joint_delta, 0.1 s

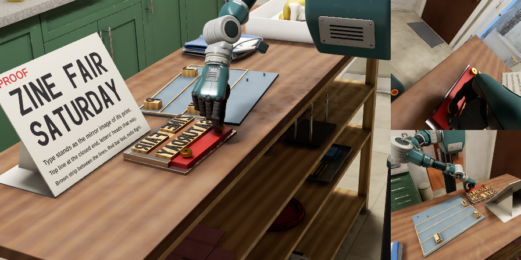R joints 86 40 -122 116 96 -28 -38, 360 -4 37, 0 0 -100, -18 98 0, 10, tips 15 28 124, 16 63 124, 7 45 63, -10 43 56, -22 42 51. Torso joints 780. Base. Camera -291 1236 664, 45 -79 -41, -88 -48 -5

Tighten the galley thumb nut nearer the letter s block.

R513504481520419531622490t502519495i503483494m500500500r500500500l501499500 B500500500
